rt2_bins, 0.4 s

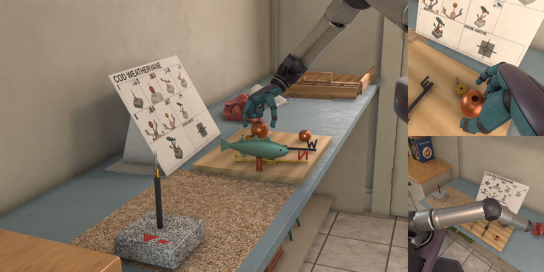R 403 -481 863, 9 49 -87, 99 -17 0, 47, tips 15 5 124, 16 89 125, 6 44 74, -10 40 66, -22 39 60. Base. Camera 557 988 1257, 1 -96 -28, -100 0 -3

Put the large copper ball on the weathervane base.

0 128 128 124 128 128 128 131 128 128 128 128 128 128 128 128 128 128 128 128 128 128 128 128 128 128
